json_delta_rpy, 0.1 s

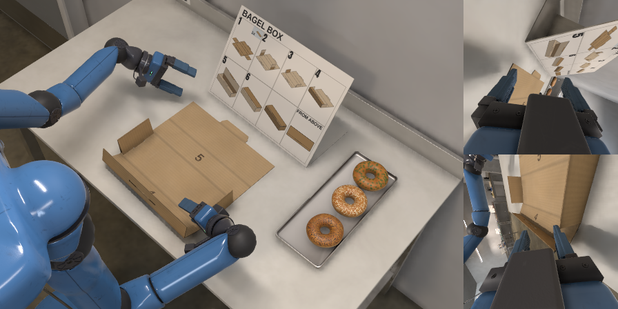R 422 -149 93, 11 85 -52, 17 -53 -83, 50. L 734 185 91, 50 -73 -47, 27 -39 88, 94. Base. Camera -57 -720 1356, 44 39 -81, 67 -74 0

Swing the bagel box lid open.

{"right": {"position": {"x": 0.7, "y": -1.5, "z": 2.0}, "rotation": {"roll": 2.1, "pitch": 0.0, "yaw": 0.3}}}
